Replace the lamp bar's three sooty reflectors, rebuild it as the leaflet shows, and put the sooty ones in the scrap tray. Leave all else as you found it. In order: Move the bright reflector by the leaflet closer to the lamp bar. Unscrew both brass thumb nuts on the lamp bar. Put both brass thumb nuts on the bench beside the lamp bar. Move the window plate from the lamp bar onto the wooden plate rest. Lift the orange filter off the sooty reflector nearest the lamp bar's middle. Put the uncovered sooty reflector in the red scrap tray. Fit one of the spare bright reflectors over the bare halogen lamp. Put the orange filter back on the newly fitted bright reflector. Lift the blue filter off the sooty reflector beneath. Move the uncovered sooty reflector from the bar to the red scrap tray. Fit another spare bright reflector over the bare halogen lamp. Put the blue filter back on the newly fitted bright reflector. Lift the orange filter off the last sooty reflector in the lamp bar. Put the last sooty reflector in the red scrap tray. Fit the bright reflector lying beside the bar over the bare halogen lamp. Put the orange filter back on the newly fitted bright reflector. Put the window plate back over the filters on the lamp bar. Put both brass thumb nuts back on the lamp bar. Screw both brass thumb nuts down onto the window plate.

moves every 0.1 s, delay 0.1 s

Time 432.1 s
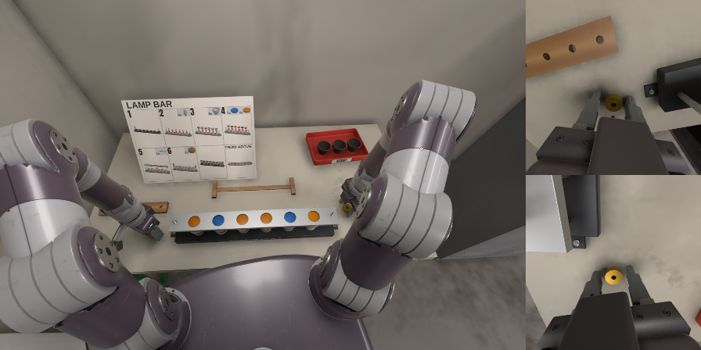C555 R573681340500600500473500596046e563557320 L409681319500600500592500460046e421558300

R499500498
hold
hold
hold
R500499499500500500460 L500499499500500500460
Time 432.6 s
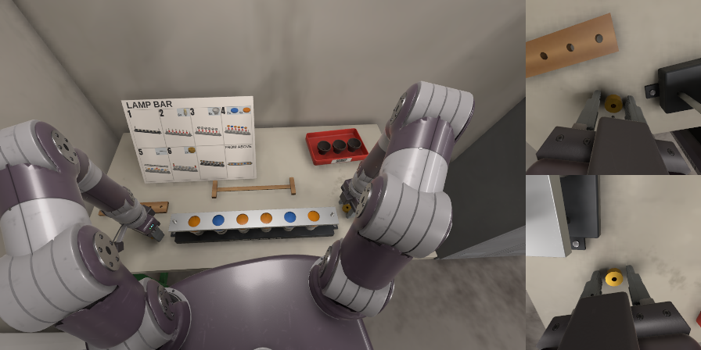C555 R572681340500600500473500596046e563557321 L409681319500600500592500460046e421558301

R500499499500500500460 L500499499500500500460
R500499499500500500460 L500499499500500500472
hold
R500490498500497500500 L500494499501493500500
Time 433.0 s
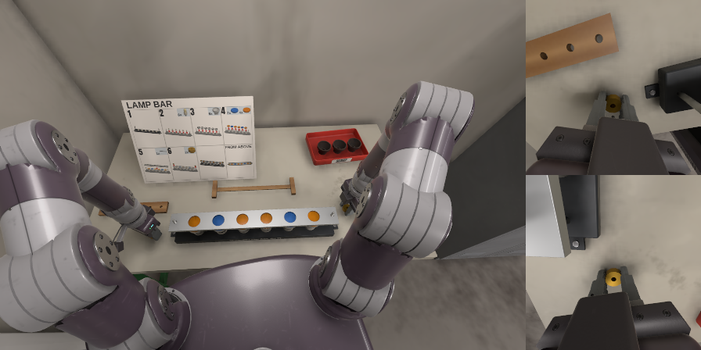C555 R572681340500600500473500596027e563557321 L409681319500600500592500460027e421558301

R499474498500491500500 L500485499501481500500
R497458496500485500500 L501478499500469500500
R492449493500480500500 L501476499500459500500
R484449488500477500500 L502476500500453500500
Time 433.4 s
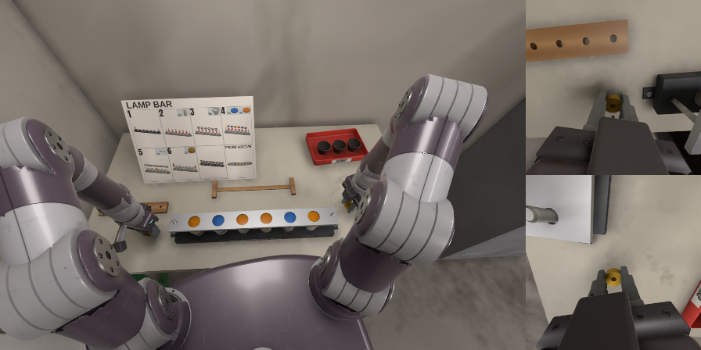C555 R572669339501600500458500591027e558546311 L410675319499600500600501492027e423552296

R475454481499476501500 L503477500500450499500
R468464475499476501500 L504478500500450499500
R463474472499477501500 L506478499500450499500
R467486475499480501500 L508478500500450500500
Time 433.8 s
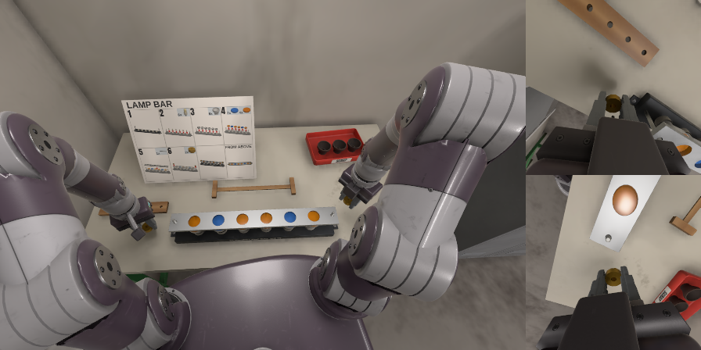C555 R561652331501600501430500572027e547535293 L411665319500600500580500560027e428545291

R478499482499486501500 L510479500499451500500
R489505490500492501500 L513480500499451500500
L515482501500450500500
R499500499 L517484501500450500500
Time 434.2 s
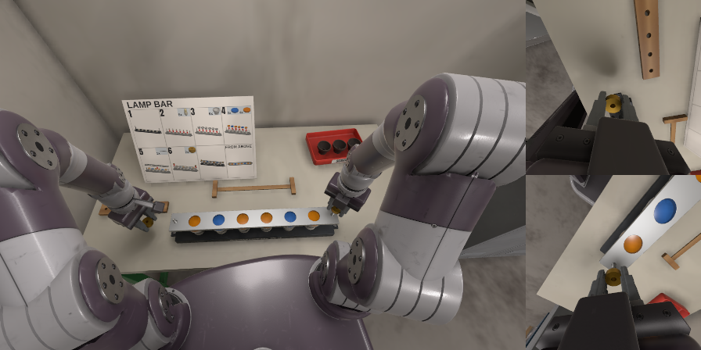C555 R553651325500600500419500558027e544534290 L416657319499600500520500598027e433540286

L519486500500451499500
L520489499500451499500
L520490500500450500500
L521491501500450500500
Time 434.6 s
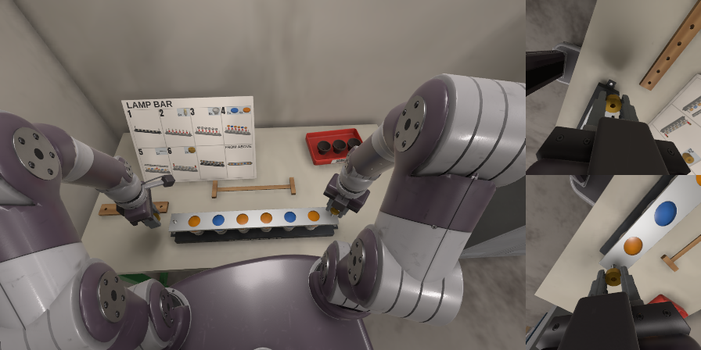C555 R552651325500600500419500558027e544534290 L423652320500600500458500591027e437538283

L522493501500450500500
L520498500500454500500
L515504500500461500500
L509507500501473499500
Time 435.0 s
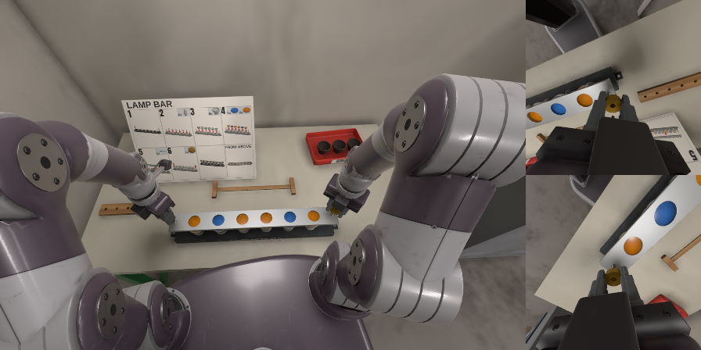C555 R552651325500600500419500558027e544534290 L432650320499600500406500535027e442537281

L504504500501488499500
L501500499500497500500
hold
hold
